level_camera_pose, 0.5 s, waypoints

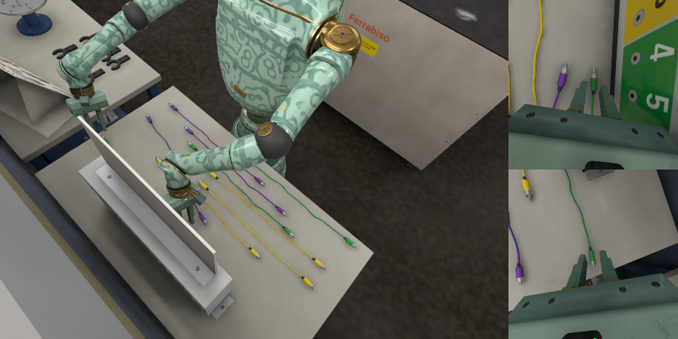R -455 905 641, 14 90 -41, -78 -15 -61, 25. L -128 943 331, 11 89 -45, -78 -20 -59, 24. Base. Camera 982, 8 87 49, 100 -9 0
R386726410514590459422485439025 L468736333511589455422480441024 B500500500

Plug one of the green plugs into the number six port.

R386726410515590459422485439025 L469741330509588452425474439000
